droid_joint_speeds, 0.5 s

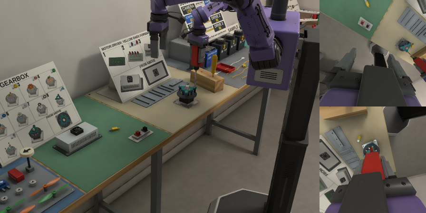R joints 102 38 85 119 -47 -106 -124, 394 -74 235, 0 0 -100, -86 52 0, 46. L joints 164 26 19 100 -5 -87 48, 481 251 374, 0 0 -100, 0 -100 0, 94. Torso joints 842. Base. Camera 31 1603 895, 27 -83 -48, -95 -32 2

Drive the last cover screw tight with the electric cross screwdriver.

[-0.06, 0.00, 0.02, -0.01, -0.05, -0.01, 0.00, 0.61, -0.02, -0.01, 0.00, -0.02, 0.00, 0.00, 0.00, 0.00, 0.000, 0.000, 0.000, 0.000]
